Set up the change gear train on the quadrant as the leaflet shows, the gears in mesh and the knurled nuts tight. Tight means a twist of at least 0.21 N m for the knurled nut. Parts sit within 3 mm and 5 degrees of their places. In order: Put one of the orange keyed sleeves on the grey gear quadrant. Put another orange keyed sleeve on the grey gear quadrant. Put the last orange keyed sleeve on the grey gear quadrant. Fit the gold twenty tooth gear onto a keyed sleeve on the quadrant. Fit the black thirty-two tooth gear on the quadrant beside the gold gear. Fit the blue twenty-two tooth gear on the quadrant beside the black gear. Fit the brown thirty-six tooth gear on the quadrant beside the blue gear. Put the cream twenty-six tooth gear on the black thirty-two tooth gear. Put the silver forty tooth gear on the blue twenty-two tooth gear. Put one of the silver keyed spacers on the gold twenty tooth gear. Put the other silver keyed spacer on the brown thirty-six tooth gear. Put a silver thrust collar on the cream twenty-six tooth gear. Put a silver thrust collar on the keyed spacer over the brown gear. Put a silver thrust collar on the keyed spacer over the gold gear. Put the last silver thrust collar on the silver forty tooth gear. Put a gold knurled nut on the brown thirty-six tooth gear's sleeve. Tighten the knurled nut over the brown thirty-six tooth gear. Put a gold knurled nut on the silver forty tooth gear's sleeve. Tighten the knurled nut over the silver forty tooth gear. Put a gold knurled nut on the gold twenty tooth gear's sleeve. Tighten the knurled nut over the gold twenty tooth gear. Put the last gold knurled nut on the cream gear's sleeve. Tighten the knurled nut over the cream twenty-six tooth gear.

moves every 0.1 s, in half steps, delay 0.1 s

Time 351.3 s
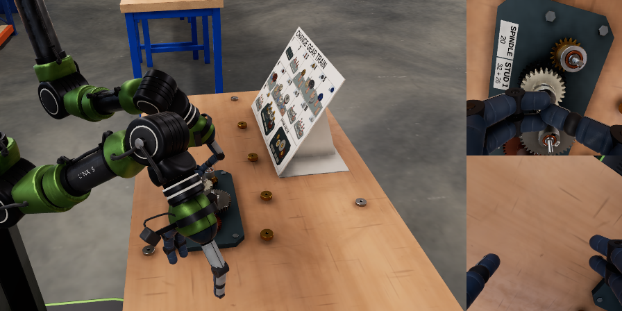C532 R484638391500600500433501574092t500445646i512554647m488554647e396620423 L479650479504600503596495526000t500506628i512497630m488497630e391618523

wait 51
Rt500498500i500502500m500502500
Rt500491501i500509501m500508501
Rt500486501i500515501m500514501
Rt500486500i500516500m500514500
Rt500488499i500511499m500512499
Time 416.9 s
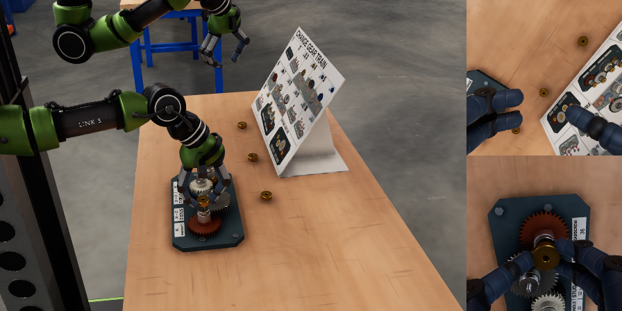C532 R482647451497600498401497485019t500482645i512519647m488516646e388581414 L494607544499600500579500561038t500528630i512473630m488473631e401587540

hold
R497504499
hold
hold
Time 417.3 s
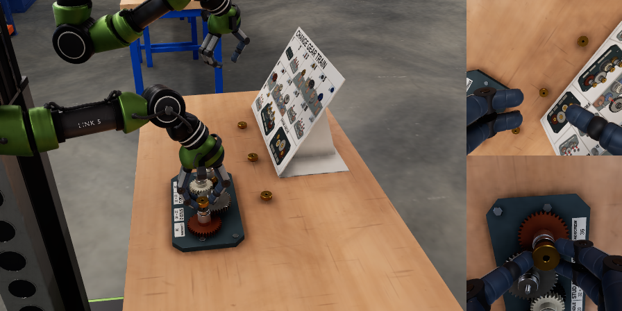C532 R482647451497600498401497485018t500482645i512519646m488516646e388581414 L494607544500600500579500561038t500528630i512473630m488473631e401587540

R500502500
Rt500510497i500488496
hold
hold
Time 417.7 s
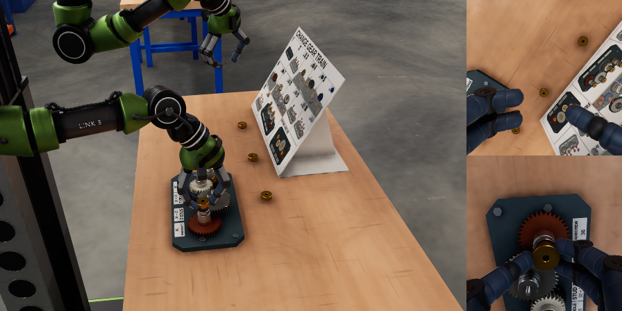C532 R482648451497600498401497485019t500482645i512519646m488516646e388581414 L494607544499600500579500561038t500528630i512473630m488473631e401587540

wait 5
R498500501
R498502501
hold
R498502501
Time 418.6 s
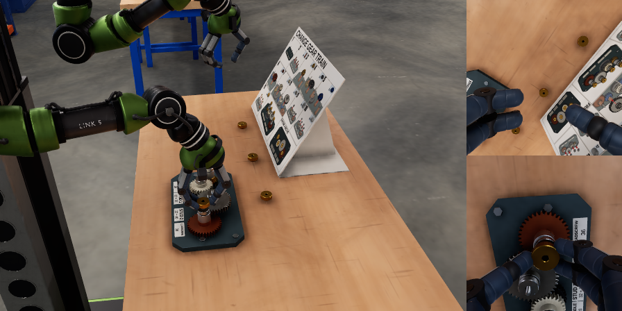C532 R482648451497600498401497485019t500481645i512518646m488516646e388581414 L494607544500600500579500561038t500528630i512473630m488473631e401587540

hold
hold
R498500501
hold
hold
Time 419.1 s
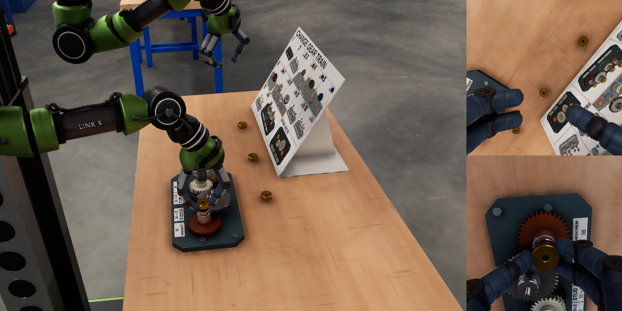C532 R482648451497600498401497485019t500481645i512518646m488516646e388581414 L494607543500600500579500561038t500528630i512473630m488473631e401587540

hold
R498500501500514500500
R498500501500530500500
R498502501500542500500
R500502500500548500500
R500502500500550500500
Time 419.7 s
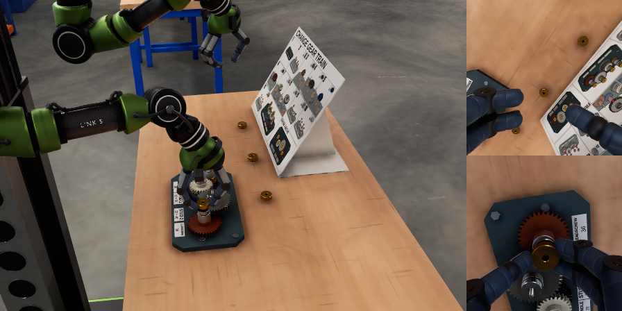C532 R482648451497600498400497496018t500481645i512518646m488516646e389581414 L494607543500600500579500561038t500528630i512473630m488473631e401587540

R500502500500552500500
R500502500500552500500
R500500500500552500500
R500500500500552500500
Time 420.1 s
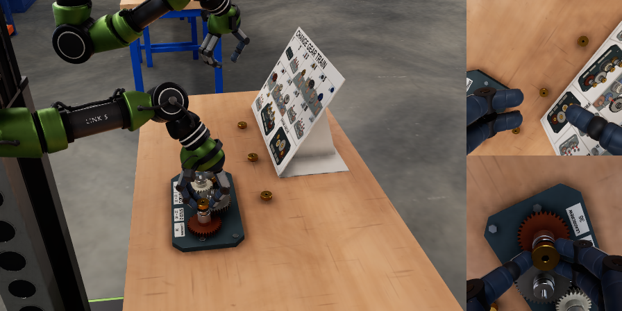C532 R482648451497600500403497523018t500481645i512518646m488516646e393582413 L494607543500600500579500561038t500528630i512473630m488473631e401587540

R500500500498552501500
R500500500498552501500
R500502500498550501500
R500502500500550500500
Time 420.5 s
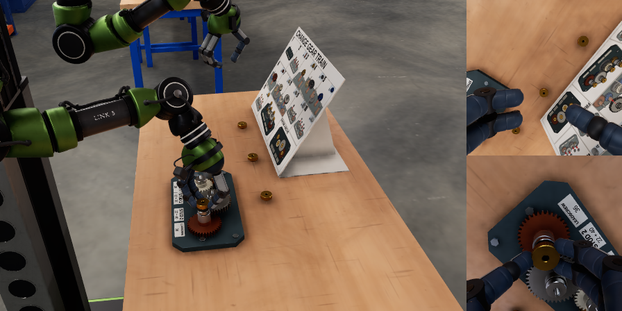C532 R482648451496600500413497549018t500481645i512518646m488516646e396583414 L494607543500600500579500561038t500528630i512473630m488473631e401587540

R498502501500550500500
R498502501500552500500
R498502501500552500500
R498502501500552500500
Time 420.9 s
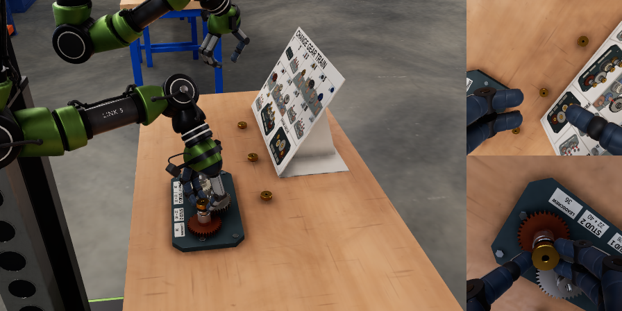C532 R482649451497600501429497571018t500481645i512518646m488515646e400584415 L494607543500600500579500561038t500528630i512473630m488473631e401587540

R498502501500552500500i500488495m500494498
R498502501498552501500
R498502501498550501500
R500502500501550502500
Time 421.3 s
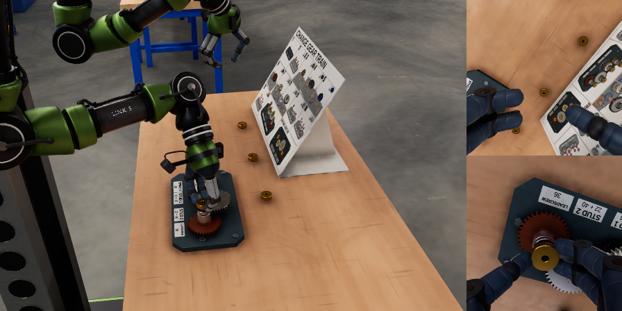C532 R482649451498600502452497588018t500481645i512518646m488515646e404585418 L494607543500600500579500561038t500528630i512473630m488473631e401587540

R500502500501550502500
R497502499501552502500
R497502499500550500500
R497502499500536500500
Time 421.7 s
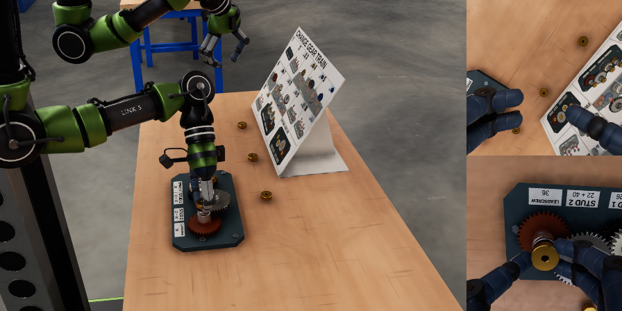C532 R482649451498600503477497597018t500481645i512518646m488515646e407586420 L494607543500600500579500561038t500528630i512473630m488473631e401587540

hold
R498502501
hold
hold
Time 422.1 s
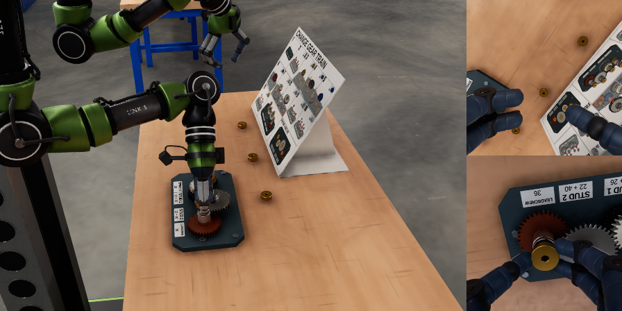C532 R482649451499600503492497600018t500481645i512518646m488515646e408587422 L494607544500600500579500561038t500528630i512473630m488473631e401587540

hold
Rt500505498i500494498m500497499
Rt500499500i500499500m500499500
Rt500499500i500501500m500502500
Rt500498500i500503500m500503500
Rt500497500i500504500m500505500
Rt500495500i500506500m500507500
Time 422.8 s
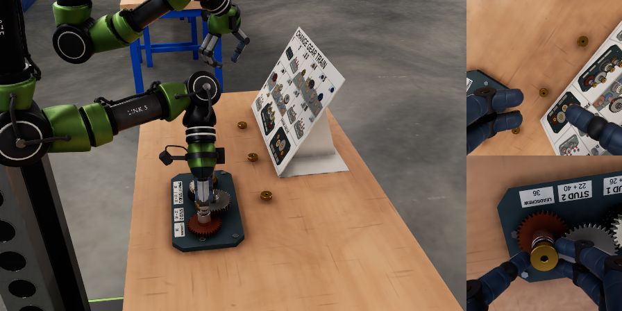C532 R483649451498600503493497600023t500478645i512520646m488517646e409587422 L494607544499600500579500561038t500528630i512473630m488473631e401587540

Ri500504500
Rm500505500
R497500499500480500500m500503500
R496500500499446498500i500501501m500502501
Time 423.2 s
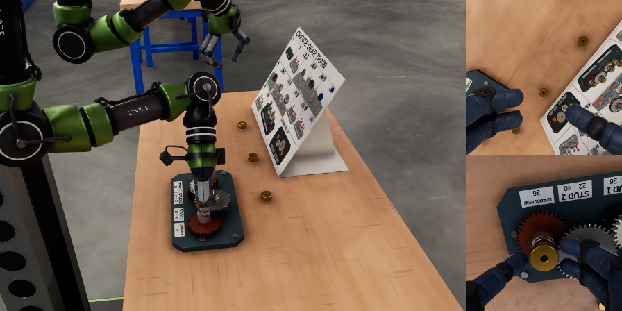C532 R483649451498600503492497600033t500474645i512524646m488524646e409587422 L494607544499600500579500561038t500528630i512473630m488473631e401587540

R496498502499412498500
R496498502500390496500
R497498499500382496500
R497498499500378496500
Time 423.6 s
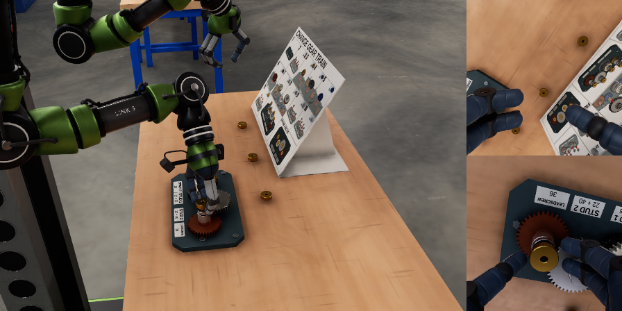C532 R482649451498600502449497586034t500474645i512525647m488525647e404586418 L494607544499600500579500561038t500528630i512473630m488473631e401587540

R497498499500378496500
R496496500500378496500
R496496500499380494500
R496496502502382495500
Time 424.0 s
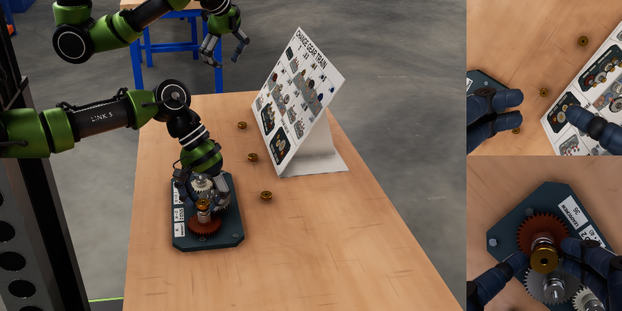C532 R482649451497600500407497536034t500474645i512525647m488525647e395583413 L494607543499600500579500561038t500528630i512473630m488473631e401587540

R498496501502398495500
R501496502502432495500
R503496501
hold
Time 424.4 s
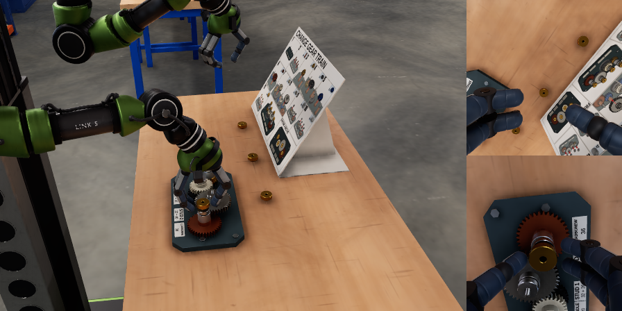C532 R481649451499600500401499486034t500474645i512525647m488525647e387580414 L494607543500600500579500561038t500528630i512473630m488473631e401587540

hold
hold
hold
Rt500504500i500494500m500495500
hold
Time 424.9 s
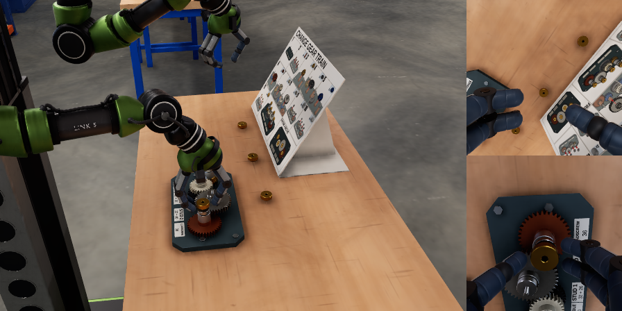C532 R482648451500600500401500483034t500474645i512525647m488525647e386580414 L494607544499600500579500561038t500528630i512473630m488473631e401587540

Rt500504500i500494500m500495500
Rt500504500i500494500m500495500
Rt500504500i500494500m500495500
Rt500504500i500499499m500495500
